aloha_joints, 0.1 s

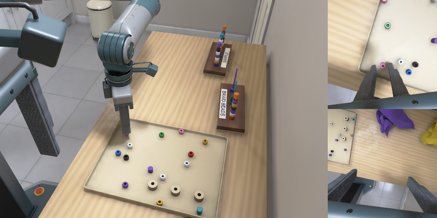R joints 120 57 -89 114 -63 106 -118, 479 -312 369, 0 0 -100, 0 -100 0, 128. L joints 82 34 -95 128 -101 87 -62, 449 112 47, 0 0 -100, 39 -92 0, 29. Torso joints 754. Base. Camera 669 -450 655, -13 72 -68, 98 18 0
[1.431, 0.586, -1.662, 2.227, -1.768, 1.512, -1.090, 0.23, 2.098, 0.987, -1.558, 1.997, -1.108, 1.851, -2.063, 1.00, 0.754, 0.000, 0.000, 0.000]

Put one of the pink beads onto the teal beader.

[1.421, 0.584, -1.668, 2.221, -1.780, 1.507, -1.093, 0.23, 2.098, 0.987, -1.558, 1.997, -1.108, 1.851, -2.063, 1.00, 0.754, 0.000, 0.000, 0.000]
